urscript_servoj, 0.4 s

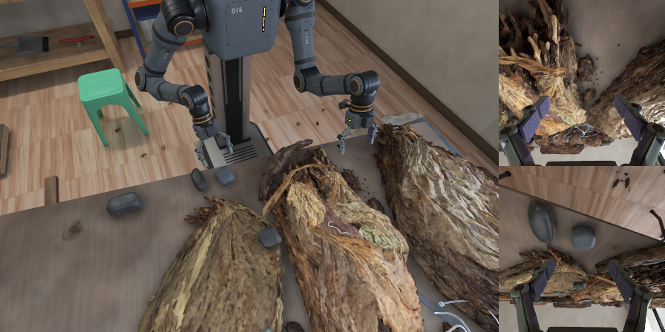R joints -19 32 140 25 -85 13, 410 -229 107, 49 10 -87, -20 98 0, 92. L joints 28 0 102 0 -108 0, 591 217 167, 37 0 -93, 0 100 0, 106. Torso joints 655. Camera 955 -349 896, -50 22 -84, 39 92 2
servoj([-0.3402, 0.5525, 2.4510, 0.4405, -1.4762, 0.2348]) # right
rq_move(34) # right
servoj([0.4927, -0.0062, 1.7753, -0.0085, -1.8882, -0.0029]) # left
rq_move(0) # left
set_torso([0.655])

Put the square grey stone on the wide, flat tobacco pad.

servoj([-0.3371, 0.5580, 2.4540, 0.4451, -1.4800, 0.2398]) # right
servoj([0.4949, -0.0073, 1.7776, -0.0105, -1.8924, -0.0034]) # left
set_torso([0.647])
